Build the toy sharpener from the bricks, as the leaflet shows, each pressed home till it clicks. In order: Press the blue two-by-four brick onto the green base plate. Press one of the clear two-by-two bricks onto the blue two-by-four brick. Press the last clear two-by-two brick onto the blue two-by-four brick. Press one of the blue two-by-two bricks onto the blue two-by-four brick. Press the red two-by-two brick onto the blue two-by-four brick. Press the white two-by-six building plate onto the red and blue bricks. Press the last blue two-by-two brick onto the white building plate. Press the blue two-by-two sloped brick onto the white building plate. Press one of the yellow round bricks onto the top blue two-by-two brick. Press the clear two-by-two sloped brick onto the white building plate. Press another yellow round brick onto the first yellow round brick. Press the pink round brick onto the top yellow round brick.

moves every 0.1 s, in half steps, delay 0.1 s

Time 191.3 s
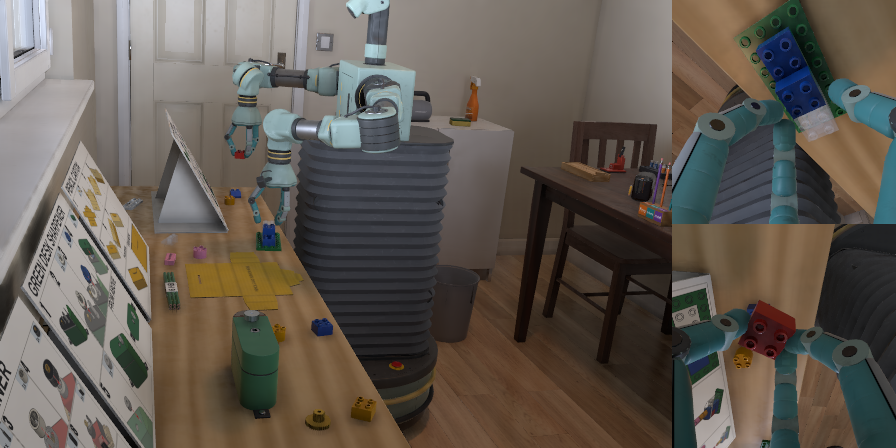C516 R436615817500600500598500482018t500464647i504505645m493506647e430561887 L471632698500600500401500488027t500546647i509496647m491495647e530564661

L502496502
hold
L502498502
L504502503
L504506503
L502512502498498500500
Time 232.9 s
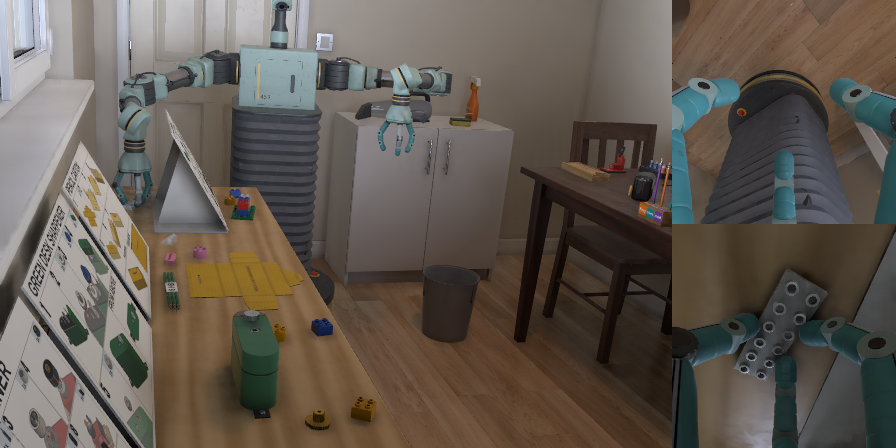C516 R363645760500600500600500493033t500470646i518512644m482513644e349574828 L558610854500600500503500400076t500546647i539477647m460477646e595557913

Rt500501500i503501499
Ri503501500m497501500
Ri504502501m496501500
Ri505503501m496502500
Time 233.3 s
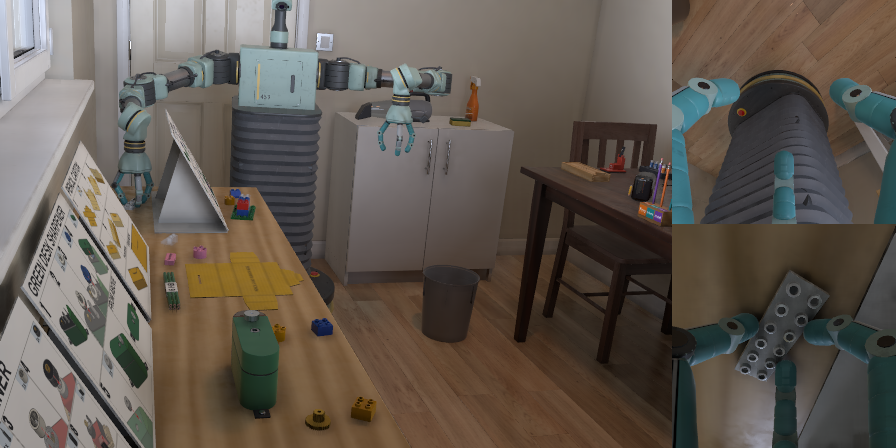C516 R363645760500600500600500493038t500470646i521514643m478514643e349574828 L558610854500600500503500400076t500546647i539477647m460477646e595557913

Rm496503501
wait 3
Rt500503501
hold
Rt500502501
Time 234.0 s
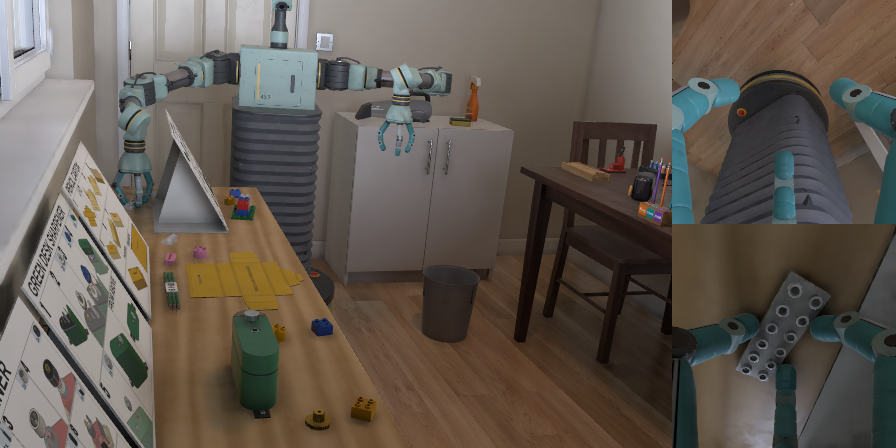C516 R363645760500600500600500493044t500470646i525516644m474517644e349574828 L558610854500600500503500400076t500546647i539477647m460477646e595557913

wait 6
R502500502
R501498504
R501496504
R501492504
R502490502t500502500
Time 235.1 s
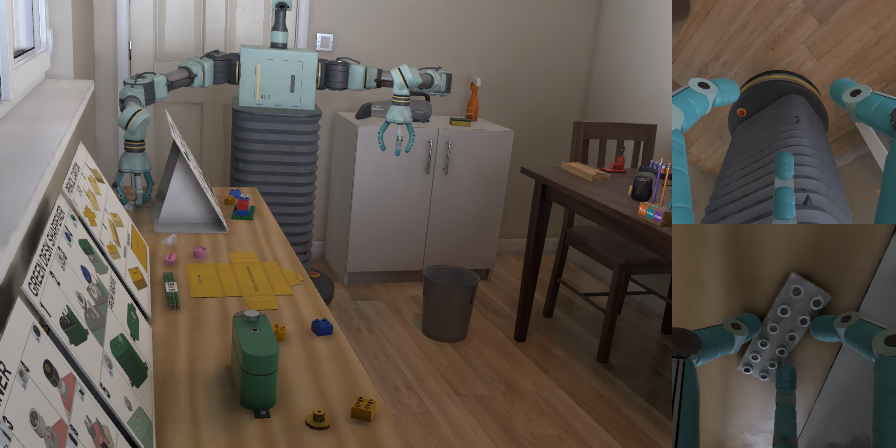C516 R363645760500600501600500493044t500472647i525516644m474517644e349574828 L558610854500600500503500400076t500546647i539477647m460477646e595557913

R500486502t500501501i500500501m500500501
Ri499499501m500499501
Ri499498501m501498501
Ri500498501m501498501
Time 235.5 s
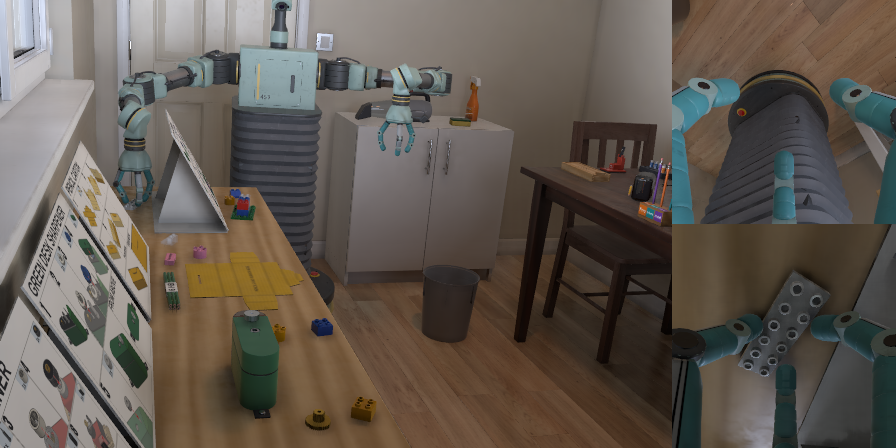C516 R363644760500600501600500493043t500473648i526516645m474517645e348573828 L558610854500600500503500400076t500546647i539477647m460477646e595557913

hold
Ri501500501m500499501
hold
Rt500497499
Ri500500501
Rt500497499
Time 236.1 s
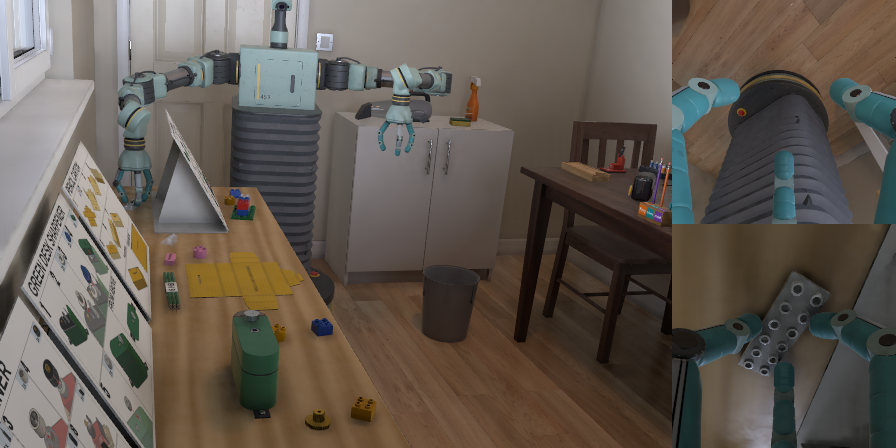C516 R363644760500600501600500493043t500472647i526515646m474515646e348573828 L558610854500600500503500400076t500546647i539477647m460477646e595557913

Rt500496499
Rt500495499
Rt500494500
Rt500495500
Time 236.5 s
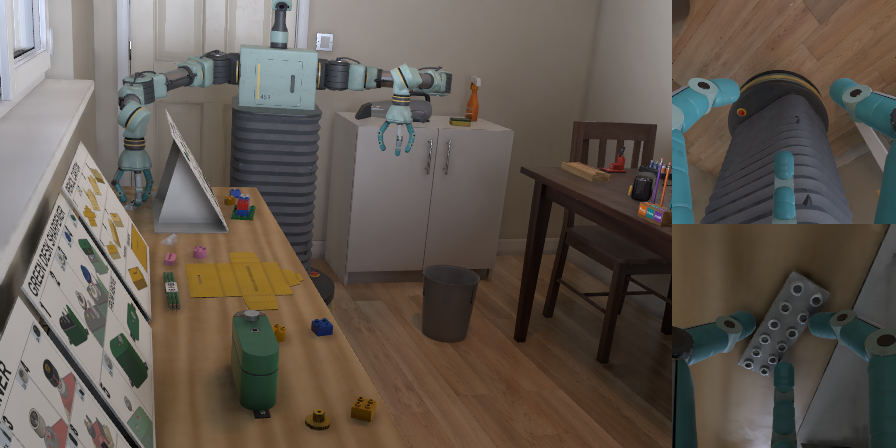C516 R363644760500600501600500493046t500466646i526515647m474515646e348573828 L558610854500600500503500400076t500546647i539477647m460477646e595557913

Ri500500499
hold
hold
hold
R506496501498502500500i500500501
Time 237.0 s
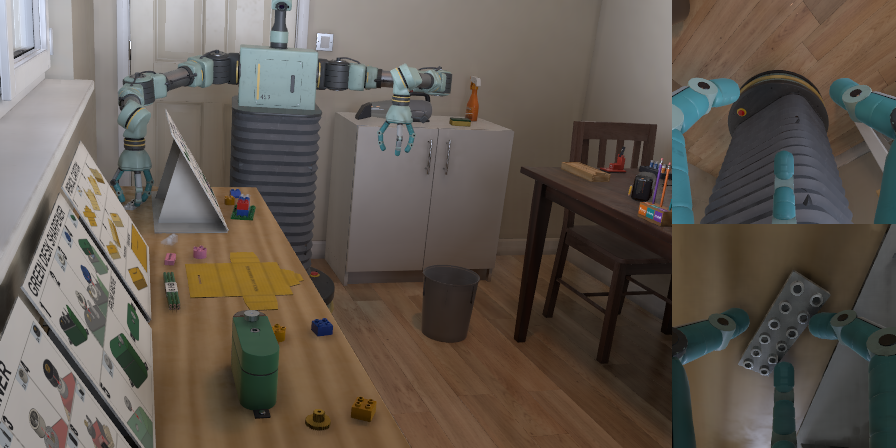C516 R363644760500600501600500493049t500462646i526515646m474515646e348573828 L558610854500600500503500400076t500546647i539477647m460477646e595557913

R510496500
R510500500500502500500
R506504499
R502506500
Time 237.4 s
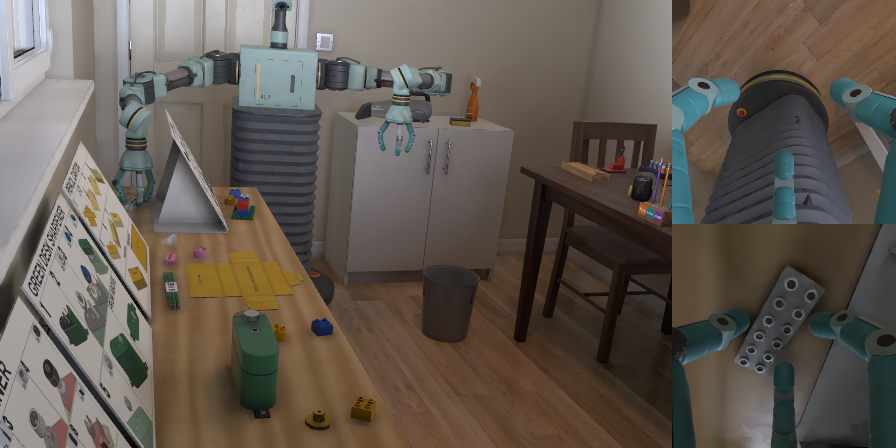C516 R365644760500600500600500492049t500462646i526515647m474515646e348573828 L558610854500600500503500400076t500546647i539477647m460477646e595557913

R500506502
hold
R502500502
hold
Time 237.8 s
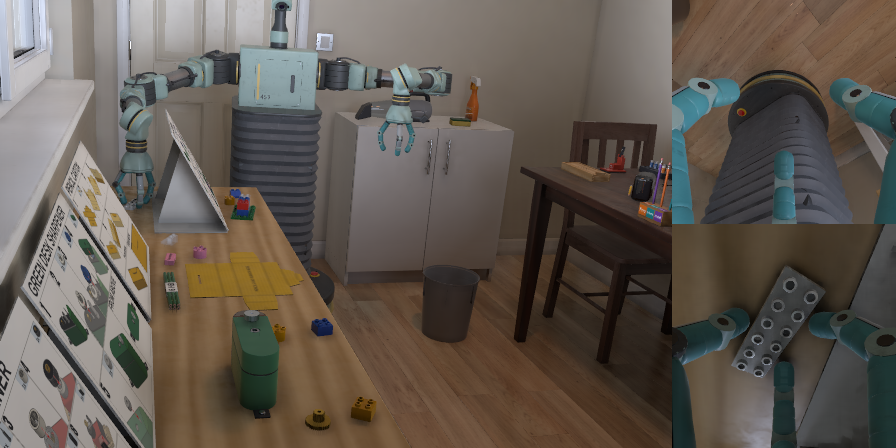C516 R365645760500600501600500492049t500462646i526515647m474515646e349574827 L558610854500600500503500400076t500546647i539477647m460477646e595557913

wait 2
Rt500507501
hold
Rt500508500
Rt500509499
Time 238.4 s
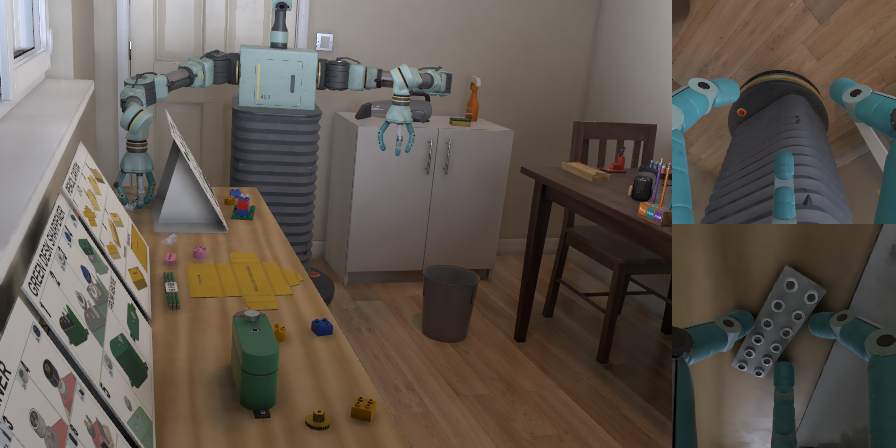C516 R365645760500600501600500492045t500467647i526515647m474515646e350574827 L558610854500600500503500400076t500546647i539477647m460477646e595557913

hold
Rt500507499m499500501
Rt500506499
Rt500506498i501498499
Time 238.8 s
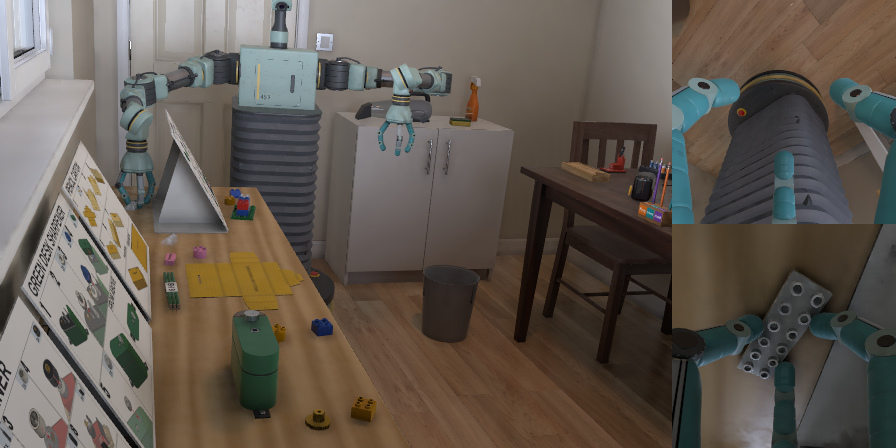C516 R365645760500600501600500492042t500474647i526516647m474516647e349574827 L558610854500600500503500400076t500546647i539477647m460477646e595557913

Ri501497499m499497500
Rt500503498i501496499
Rt500501498i501495499m500495499
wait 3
R497496504
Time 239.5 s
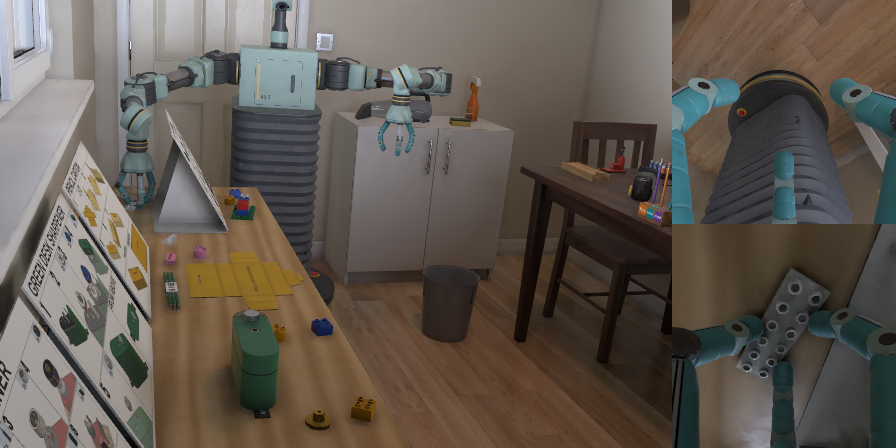C516 R365645759500600501600500492041t500473646i527513646m474514646e350574827 L558610854500600500503500400076t500546647i539477647m460477646e595557913

hold
R497492504
R498492502t500500501i499503501m500502500
R498490502t500500502i497505501m501504500
R498490502t500498503i498504502
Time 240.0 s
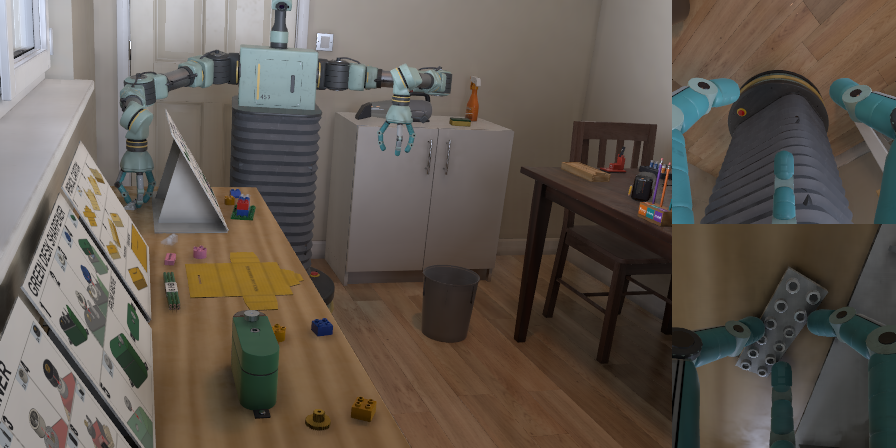C516 R365644760500600501600500492040t500475645i527513646m473513646e349574827 L558610854500600500503500400076t500546647i539477647m460477646e595557913

Rt500499501i500500501m500501500
Ri501498500m500499500
Rt500500499
Rm500499500
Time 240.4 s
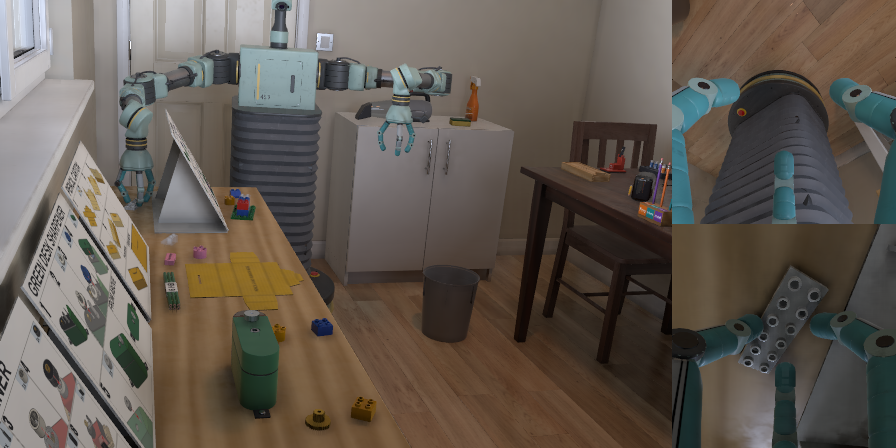C516 R365643760500600501600500492042t500473647i526515647m474516646e349573827 L558610854500600500503500400076t500546647i539477647m460477646e595557913

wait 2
R499500504
R501504504
R501508504
R500508502
R498506502
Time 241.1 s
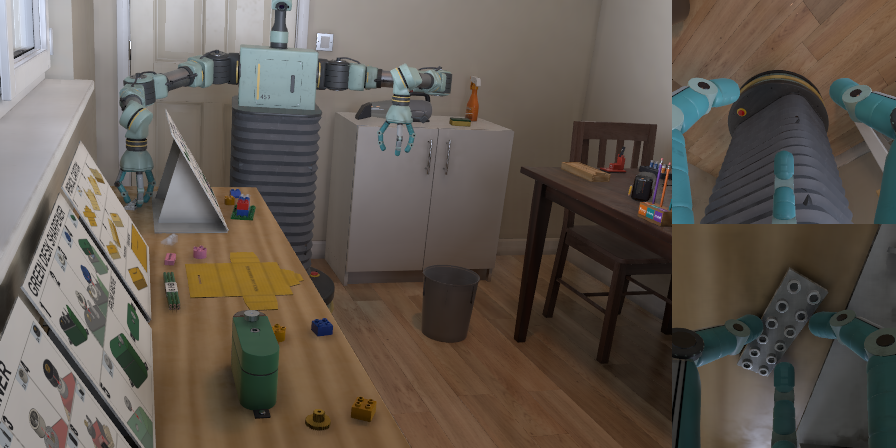C516 R365644760500600501600500492042t500473647i526515647m474515646e349574828 L558610854500600500503500400076t500546647i539477647m460477646e595557913

R498508502
R500510502
R500512502
R500510502500498500500i500500499
